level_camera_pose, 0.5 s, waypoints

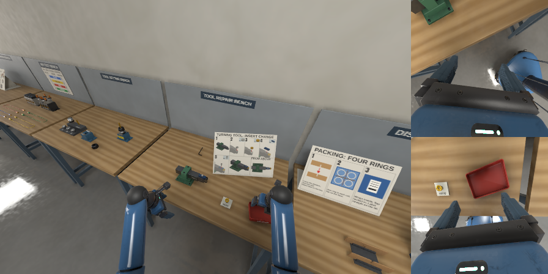R 285 746 394, 1 95 30, 95 8 -31, 94. L -190 745 399, 30 90 31, 50 12 -86, 94. Base. Camera 904, 0 62 79, 100 0 0
R571686349501595530595508469094 L452686350530590531550512414094 B500500500

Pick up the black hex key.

R571687349 L444685351522589540524535409094
